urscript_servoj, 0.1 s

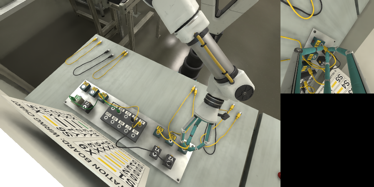R joints 110 1 -124 94 -121 61 -67, 633 90 84, 69 0 -72, 72 -7 69, 15, tips 0 -22 199, 8 5 201, -8 5 201. Torso joints 384. Base. Camera 772 -46 688, -40 -22 -89, -45 89 -2
servoj([1.9275, 0.0199, -2.1624, 1.6402, -2.1121, 1.0681, -1.1752])
rq_move(234)
set_thumb([0.000, -0.022, 0.199])
set_index([0.008, 0.005, 0.201])
set_middle([-0.008, 0.005, 0.201])
set_torso([0.384])
set_base([0.000, 0.000, 0.0000])

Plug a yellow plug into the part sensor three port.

servoj([1.9224, 0.0167, -2.1639, 1.6357, -2.1145, 1.0670, -1.1736])
rq_move(255)
set_thumb([0.000, -0.021, 0.199])
set_index([0.000, 0.003, 0.198])
set_middle([0.000, 0.004, 0.198])
